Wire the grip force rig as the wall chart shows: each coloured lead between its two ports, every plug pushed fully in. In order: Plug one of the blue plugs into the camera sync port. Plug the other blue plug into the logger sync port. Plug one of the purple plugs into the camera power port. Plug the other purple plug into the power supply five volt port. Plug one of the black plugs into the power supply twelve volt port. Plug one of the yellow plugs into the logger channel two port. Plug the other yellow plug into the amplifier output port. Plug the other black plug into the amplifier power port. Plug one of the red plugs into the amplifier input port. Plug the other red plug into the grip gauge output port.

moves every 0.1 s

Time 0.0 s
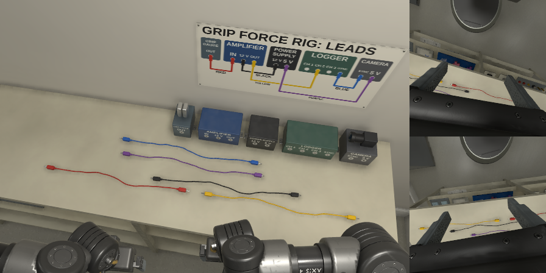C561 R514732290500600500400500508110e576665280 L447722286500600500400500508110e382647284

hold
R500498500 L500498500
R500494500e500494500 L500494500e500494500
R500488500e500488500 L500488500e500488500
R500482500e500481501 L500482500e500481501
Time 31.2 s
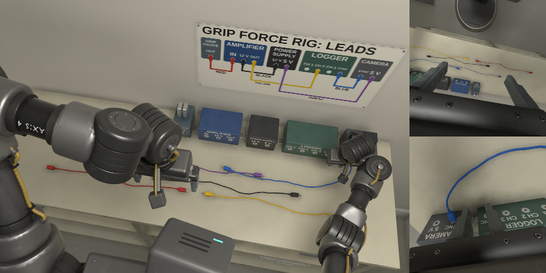C561 R615791382502598520401500511029e591741306 L479674320500600500402500518110e414599325

R461501502498494501500
R461501503498494500500
R460501504498493500500
R460502504498493500503
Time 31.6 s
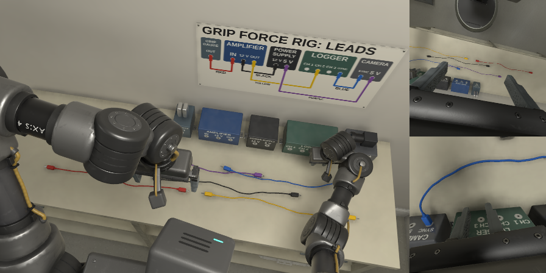C561 R600791383501598518400500503029e581744307 L479674320500600500402500518110e414599325

R460502504499492500500
R460502505499492500500
R460502505499491500496
R460502504498491500500
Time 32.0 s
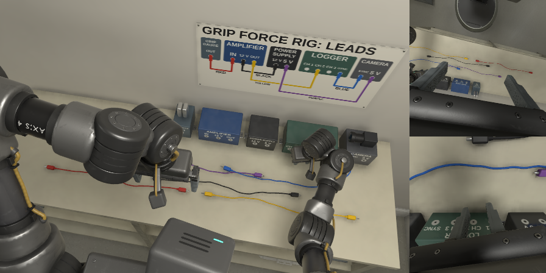C561 R587792385499599516400501494032e573745309 L479674320500600500402500518110e414599325

R460503504499491500500
R461503504499491501500
R462503504499490501500
R463502504499489500500
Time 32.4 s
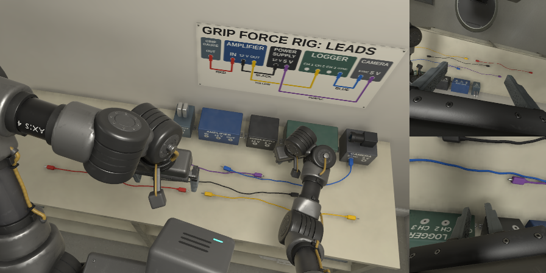C561 R570793386497599514402500479028e566745310 L479674320500600500402500518110e414599325

R464503504500489500500
R466503503500490500503
R467503503500489500500
R468502502500489500500e492495506
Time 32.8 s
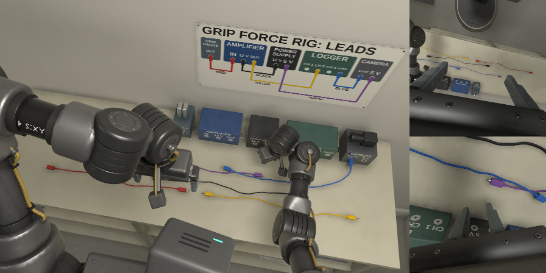C561 R557794388496599514406500465031e561745311 L479674320500600500402500518110e414599325

R470502501500488500495
R472502500500488500500
R473502499500487500500
R473502499500487501500
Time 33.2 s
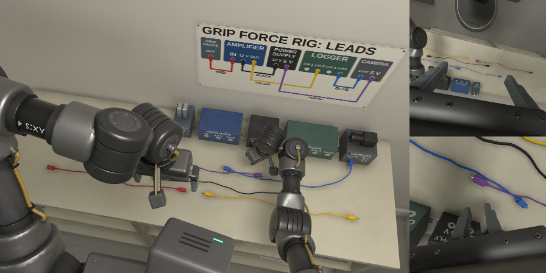C561 R546795388494599513413501451026e558743313 L479675320500600500402500518110e414599325

R473502498500486501500
R475502497500486501500
R476503496500485500500
R477502496501484501500
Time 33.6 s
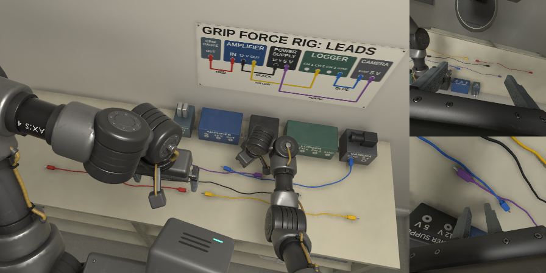C561 R537796387491599511424500435026e555742314 L479674320500600500402500518110e414599325

R477503496501483501500
R477503495501483501503
R478503495500482501500
R479502494500482501500e492498502
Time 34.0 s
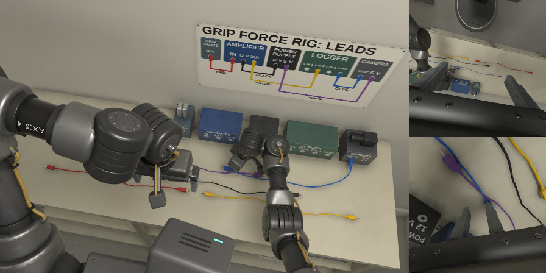C561 R528797385487599509441500419029e553741315 L479674320500600500402500518110e414599325

R482502495500483501496
R485503495501486501500
R489502496501489501500
R493501497500492501500
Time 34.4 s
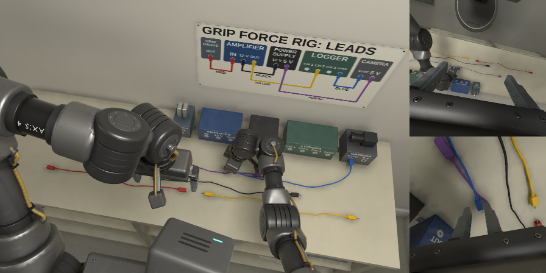C561 R523798383484598508456500410025e551741316 L479674320500600500402500518110e414599325

R496500498e496500499
R499500500500498500500
hold
hold
hold
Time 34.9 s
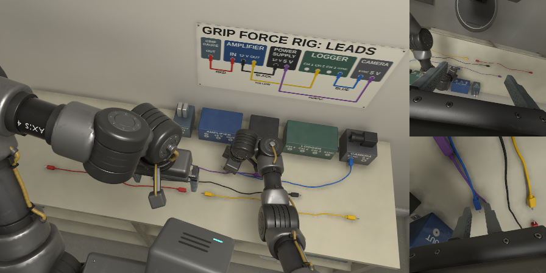C561 R522798383484598507459500409025e550741315 L479674320500600500402500518110e414599325

R500502500500500500503
R499505501
R498508501500499500496
R498510502
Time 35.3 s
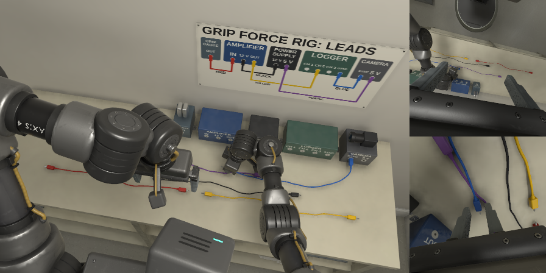C561 R522800383484598507459500409028e551741315 L479674320500600500402500518110e414599325

R497511502500499500500
R497511502500499500500
R498510501
R499509501501499500500
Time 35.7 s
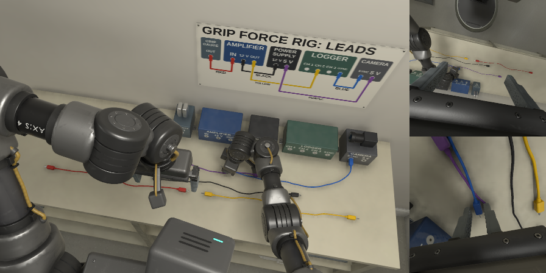C561 R521805384484598507460500408024e552740316 L479674320500600500402500518110e414599325

R499507501
R499505501500499500500
hold
hold
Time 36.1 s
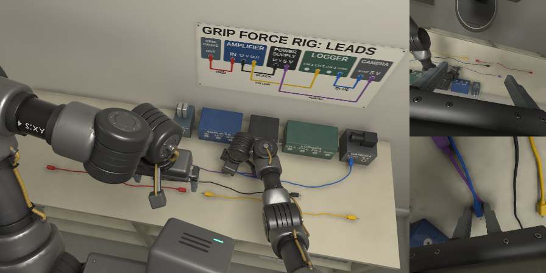C561 R521806384484598507461500408024e552740316 L479674320500600500402500518110e414599325

hold
R500500499500500500493
hold
R500500500500500500493
hold
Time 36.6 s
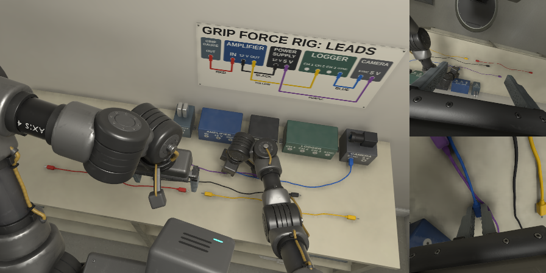C561 R521806384484598507461500408014e552740316 L479674320500600500402500518110e414599325

R500500500500500500495
hold
R500500500500500500495
R500500500500500500504
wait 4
Re503498502
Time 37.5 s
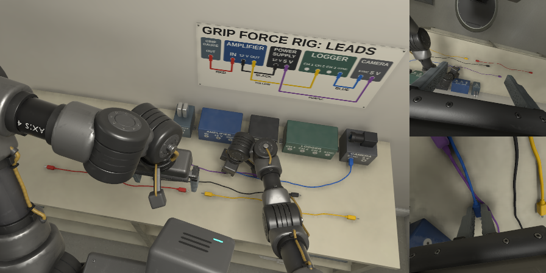C561 R521806384484598507461500408013e552740316 L479674320500600500402500518110e414599325

Re508492508
Re512486513
Re512483515
Re512482514
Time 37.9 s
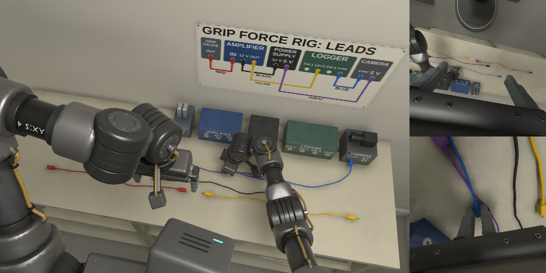C561 R520806384484598507461500408013e556736320 L479674320500600500402500518110e414600325

Re510482514
Re509482513
Re508483512
Re506483511
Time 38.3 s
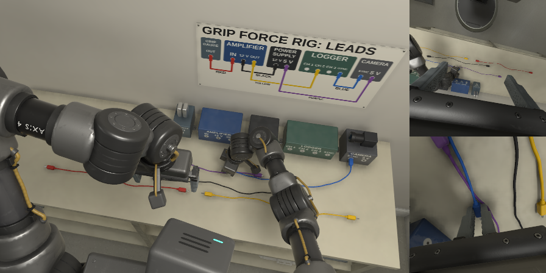C561 R520806384484598507461500408013e559730325 L479674320500600500402500518110e414600325

Re505483510
Re505483509
Re504484509
Re504484509
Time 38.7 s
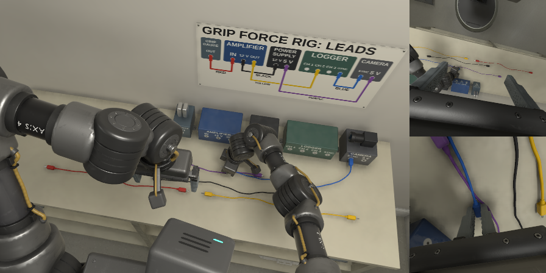C561 R521806384484598507461500408013e561724328 L479675320500600500402500518110e414600325

Re503484508
Re503484508
Re502484508
Re502484508
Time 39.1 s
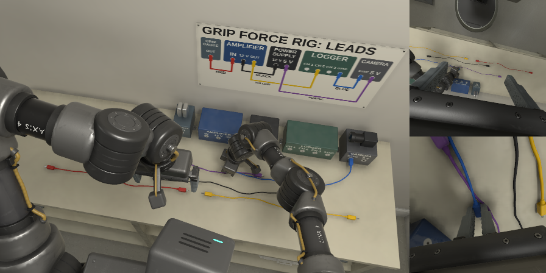C561 R521806384484598507461500408013e562718332 L479675320500600500402500518110e414600325

Re501483507
Re501482507
R500495500e504482506
R501486499500502500500
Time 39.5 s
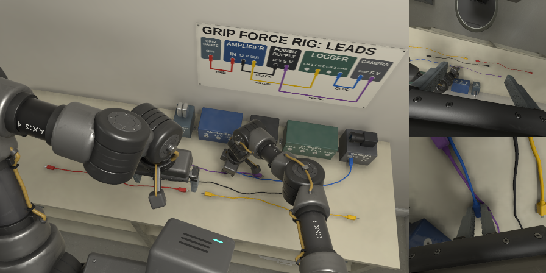C561 R521806384484598507461500408013e563711334 L479675320500600500402500518110e414600325

R504477499500504500500
R507472498500507500500
R512473499500509500500
R518477499500512500500
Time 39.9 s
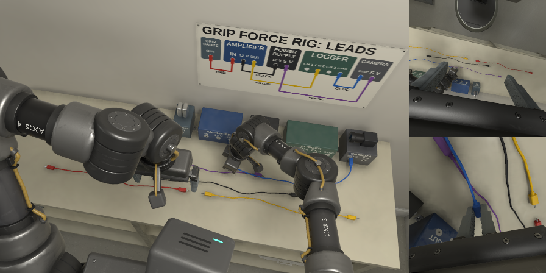C561 R523797384485598508454500411013e570706335 L479674320500600500402500518110e414600325

R525482500500514500500
R532486499500516500500
R537488500500517500500
R539490500499518501500e532494491
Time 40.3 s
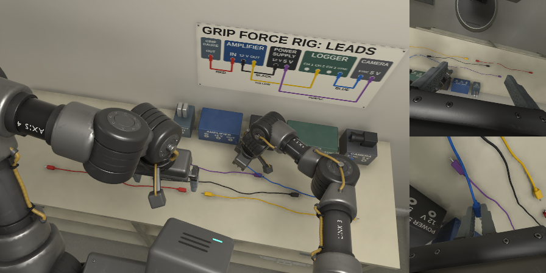C561 R534791384487598511437501422013e582704333 L479675320500600500402500518110e414600325

R540492500499518500500
R539494500500518500500
R538497500500517500500 L499500500
R538499499500517500500
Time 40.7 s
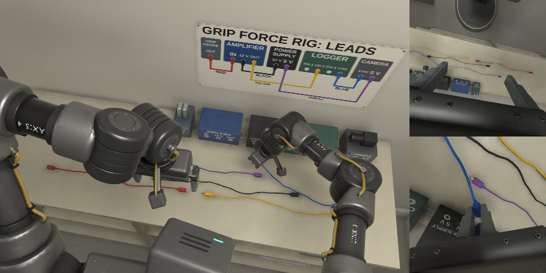C561 R549788384489598514421500439013e593703329 L479674320500600500402500518110e414600325

R538500499500517500500
R538501498500517500500
R538502498500517500500
R539501498500517500500
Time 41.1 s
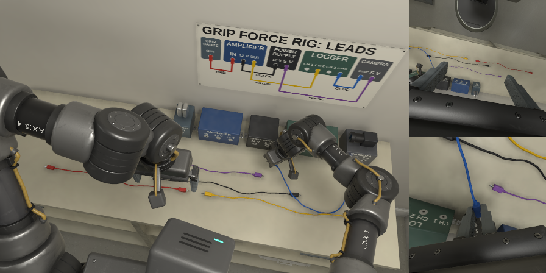C561 R564789383492598516409500458013e601704324 L479674320500600500402500518110e414600325

R539501499500517499500
R539501499500516500500
R539501499500516500500e517497489
R540501499500515500500
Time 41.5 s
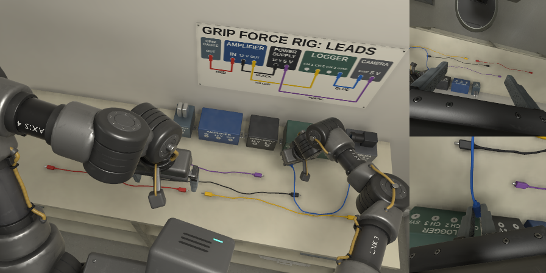C561 R578789383496598517402500479013e608704320 L479674320500600500402500518110e414600325

R538502499500514500500
R539503499500514500500
R539504498500514499500
R540506498500513499500
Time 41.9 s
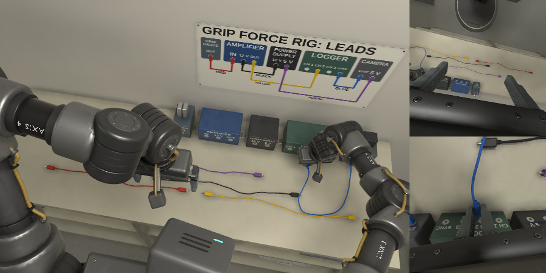C561 R593790382499599517400500498013e613704316 L479674320500600500402500518110e414600325

R540509499501512500500
R539511500501511500500
R533512502500510500500
R526512505500507499500
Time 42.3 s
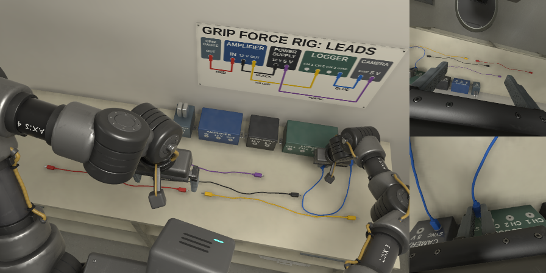C561 R608794382502598517401500513013e615705314 L479674320500600500402500518110e414600325

R517511508500505499500
R510509511
R505507509500502500500
R502503506
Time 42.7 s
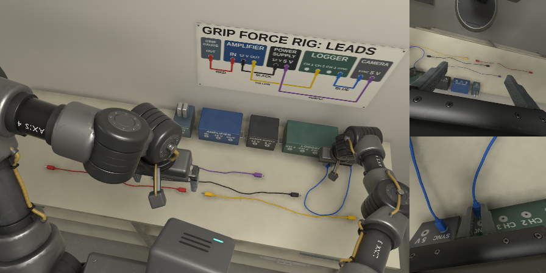C561 R613798386503598517402500518013e610706318 L479674320500600500402500518110e414600325

hold
hold
hold
R500500501
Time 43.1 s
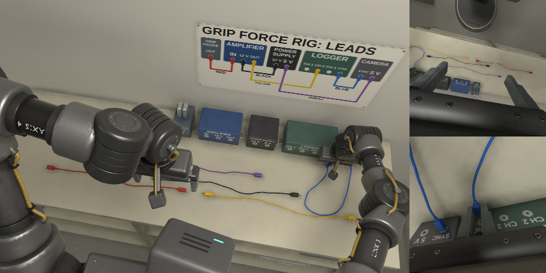C561 R613798386503598517402500518013e609706318 L479674320500600500402500518110e414600325

R500500503
R500500505
R501500505
R501500505
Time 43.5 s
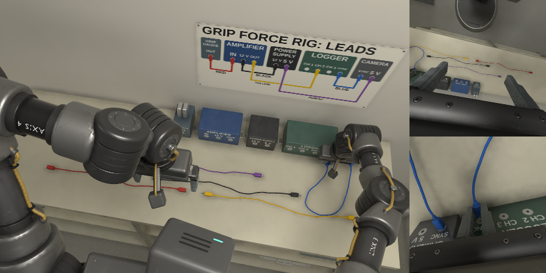C561 R613798387503598517402500518013e607706320 L479674320500600500402500518110e414600325

R501500505
R501500505
R501500505
hold
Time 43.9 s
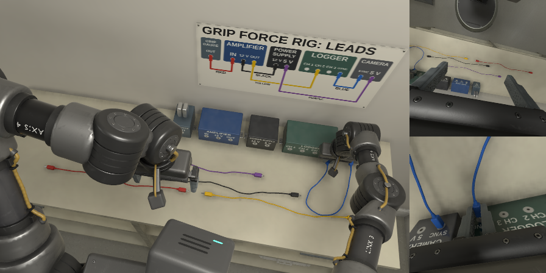C561 R614798389503599517402500518013e604706322 L479674320500600500402500518110e414600325

hold
hold
hold
R501500503
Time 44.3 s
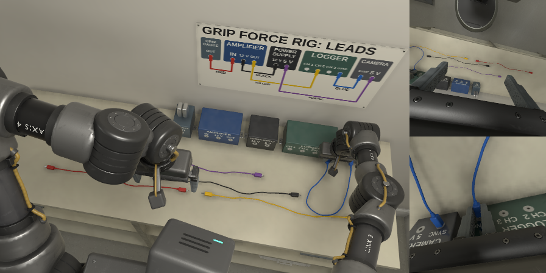C561 R614798389503598517402500518013e604706322 L479674320500600500402500518110e414600325

R501500505
R501500507
R501500509
R502501510
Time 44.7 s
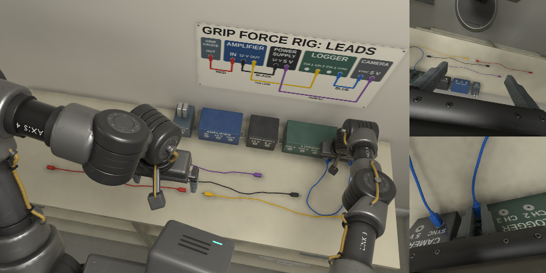C561 R614798390503599516402500518013e600706325 L479674320500600500402500518110e414600325

R502501510
R502502509
R502501510
hold
